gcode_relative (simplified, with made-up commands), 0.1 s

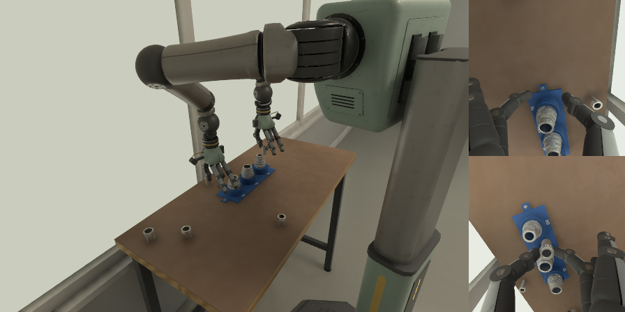R 504 -61 154, -3 0 -100, -100 0 3, 18, tips 0 -19 145, 23 85 142, 0 17 146, -23 81 144. L 481 231 106, -2 1 -100, 100 0 -2, 48, tips 0 34 145, 23 -102 130, 0 -32 147, -23 -101 130. Base. Camera -272 716 645, 71 -55 -44, -63 -77 -5

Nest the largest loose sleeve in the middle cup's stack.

T1 G91 G1 X11.6 Y-3.2 Z-0.3 A0.0 B0.0 C0.0 S3.4
T1 M100 (ring) 0.0 -1.2 0.4
T2 G91 G1 X-0.7 Y23.7 Z-2.6
